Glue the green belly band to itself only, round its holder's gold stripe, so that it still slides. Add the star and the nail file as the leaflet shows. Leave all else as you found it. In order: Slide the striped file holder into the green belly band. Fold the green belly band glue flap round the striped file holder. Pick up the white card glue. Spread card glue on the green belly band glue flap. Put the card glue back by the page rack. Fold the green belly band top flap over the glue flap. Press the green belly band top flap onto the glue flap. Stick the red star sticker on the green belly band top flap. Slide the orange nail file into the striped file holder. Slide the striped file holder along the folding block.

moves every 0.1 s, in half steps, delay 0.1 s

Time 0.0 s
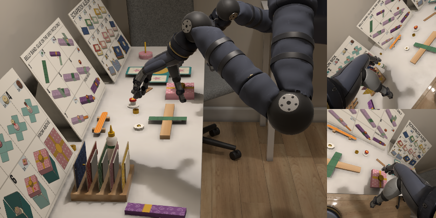C525 R518652674500600500410500543096t515488623i521606624m504606625r487607622l472604602e597629716 L491636575500600500590500457096t515512623i521394624m504394625r487393622l472396602e558618505

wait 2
Li501500500r500511501l500502501
Li502500500m501500500r500542494l502524507
Li502500500m502500500r502563467l506554496
Lr503549448l507560468
Ll505537455
Lr501503481l501510466
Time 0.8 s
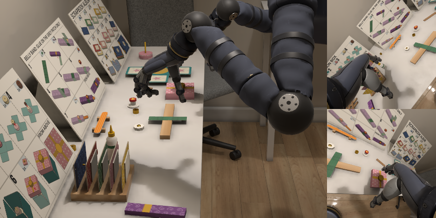C525 R518652674500600500410500543096t515488623i521606624m504606625r487607622l472604602e597629716 L491636575500600500590500457096t515512623i523394624m506394625r490460580l478459585e558618505

Ll500500486
Lt500499500i500502501m500501500r500500495l500499494
L501502497500498500500t500491501i500512501m500509500
L502504495500496500500t500489501i500514501m500512500
L503506490500492500500t500486501i501511500m500512500
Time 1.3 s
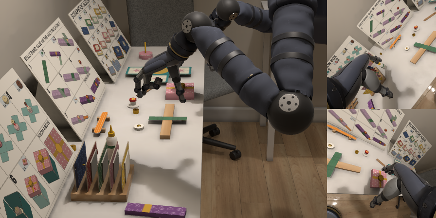C525 R518652674500600500410500543096t515488623i521606624m504606625r487607622l472604602e597629716 L491636575500600500591500458090t515507624i523403626m506399625r490460567l479461560e559618505

L502510482500486500500t500488500i501510500m500512500
L501516474500478500500t500488500i500510500m500512500
L502522467500472500500t500493500i500503500m500503500
L503524464500470500500t501478498i499509499m500509499r500499498l500499498
L505524464500470500500t500494500i500503500m500503500r500499500l500500499
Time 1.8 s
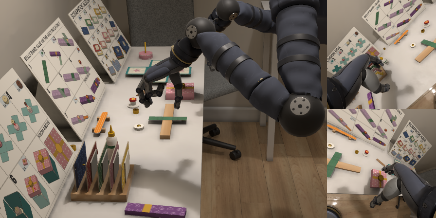C525 R518652674500600500410500543096t515488623i521606624m504606625r487607622l472604602e597629716 L491640568500600500597500476058t515489624i524416626m506415625r490460566l479461560e568621508

L504524462498470501500t501481497i499512499m500513498r500500498l501500498
L502524463498470501500t499509500i500497500m501499500r500500501l501500501
L502524463500470500500
L502522463500468500500t499513501m500494501
L504522462498468501500
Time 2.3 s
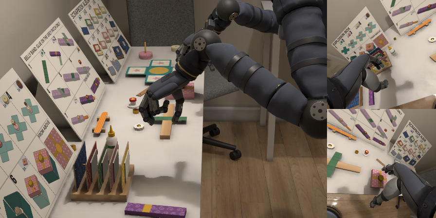C525 R518652674500600500410500543096t515488623i521606624m504606625r487607622l472604602e597629716 L492647558500600501600500504051t515485624i523419625m507419625r490460566l479461559e578625512

L504522462498470501500
L504522462500470500500
L503520464500470500500
L504520466500470500500
L504522466500470500500
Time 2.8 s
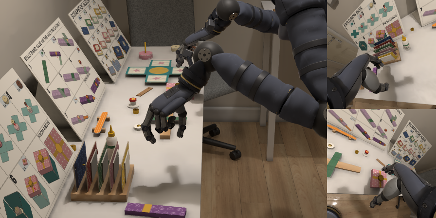C525 R518652674500600500410500543096t515488623i521606624m504606625r487607622l472604602e597629716 L493652548500600501595500532055t514488624i523418625m506418625r490459566l479461559e585628518

L503520464499470498500e509510518
L501518465497468499500e502510516
L501516465498468501500e504514520
L503516464500470500500
L503516464500470500500
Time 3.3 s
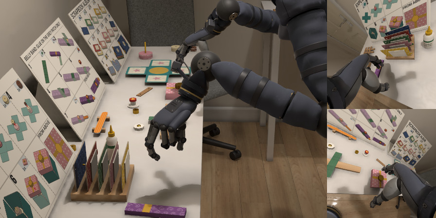C525 R518652674500600500410500543096t515488623i521606624m504606625r487607622l472604602e597629716 L494658538500600500581500558055t514488624i523418625m506418625r490459566l479461559e587631524

L503516464500470500500
L503518464500470500500
L502518463500470500500
L502516463497468499500
L502514463497470499500
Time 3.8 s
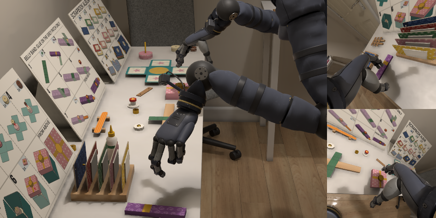C525 R518652674500600500410500543096t515488623i521606624m504606625r487607622l472604602e597629716 L495662528500600501561500579055t514488624i523418625m506418625r490459566l479461559e586635530

L505514464500470500500e492508512
L503514464500470500500
L503512464500468500500
L502512463500468500500
L503510469500474500500
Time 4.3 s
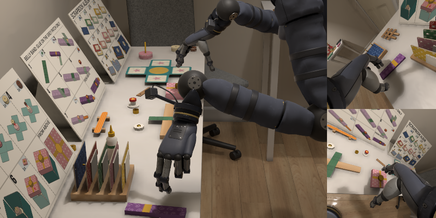C525 R518652674500600500410500543096t515488623i521606624m504606625r487607622l472604602e597629716 L496666518500600501536499593055t515488624i523418625m506418625r490459566l479461559e583638534

L503508475498478501500
L503506481498484501500
L502504488499490498500
L500502494500494500500
hold
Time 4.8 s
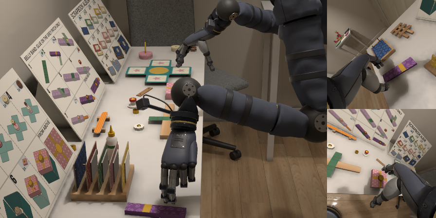C525 R518652674500600500410500543096t515488623i521606624m504606625r487607622l472604602e597629716 L496668513500600500520500598055t515488624i523418625m506418625r490459566l479461559e580639536

hold
Lt500498500i500501500m500501500
L500502500t501494500i500502500m500502500
L500506500t502481498i500509500m500508499r500500498l500500498
L500510500t500495500i500502500m500502500r500501500l500501500
L500516500t501484497i500510499m500510498r500500498l500500499
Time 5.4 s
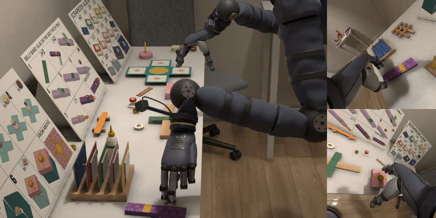C525 R518652674500600500410500543096t515488623i521606624m504606625r487607622l472604602e597629716 L496669512500600500520500598037t516476623i523424625m506423625r490460565l479461558e580639536

L499524498t499509501i500498500m500499501r500500501l500500501
L501528497e506498498
L501530497
L499530496t500504500
L499526498
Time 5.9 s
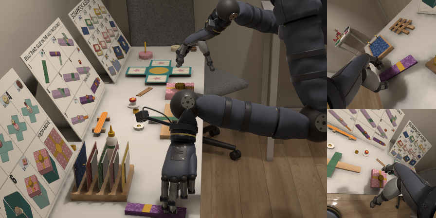C525 R518652674500600500410500543096t515488623i521606624m504606625r487607622l472604602e597629716 L496677512500600500520500598046t515484624i523422625m506423626r490460566l479461559e582639537

L500520500
L501514502
L502508499
L502504499
hold
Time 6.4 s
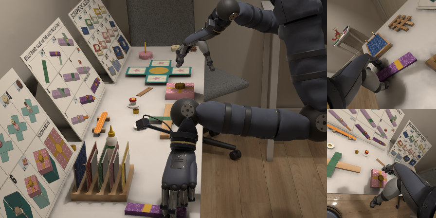C525 R518652674500600500410500543096t515488623i521606624m504606625r487607622l472604602e597629716 L496680512500600500520500598046t515484624i523422625m506422626r490460566l479461559e582639537

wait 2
Lt500495500i500505500m500506500
hold
Lt500495500i500505500m500506499
Lt500496500i500505500m500506499
Lt500497500i500505500m500505500
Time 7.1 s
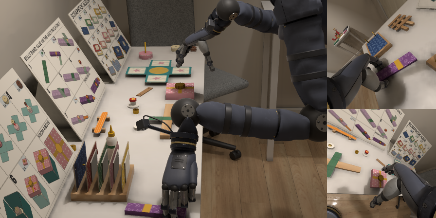C525 R518652674500600500410500543096t515488623i521606624m504606625r487607622l472604602e597629716 L496680512500600500520500598035t515479624i523428625m506429625r490460566l479461559e582639538

Lt500497500i500505500m500504500
Lt500496500i500505500m500504500
Lt500501500i500505500m500499500
Lt500497499i500501499m500501499
Lt501490498i500502499m500504499r500500498l500500498
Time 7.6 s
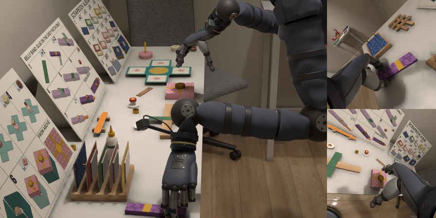C525 R518652674500600500410500543096t515488623i521606624m504606625r487607622l472604602e597629716 L496680512500600500520500598030t515479625i524434626m506433625r490460566l479461559e582639538

Lt501484497i499504499m500507498r500500497
Li499506499l501500497
Li499508498m500508497r500500497
Lr500500497l501499498
Lr500500497l500500498
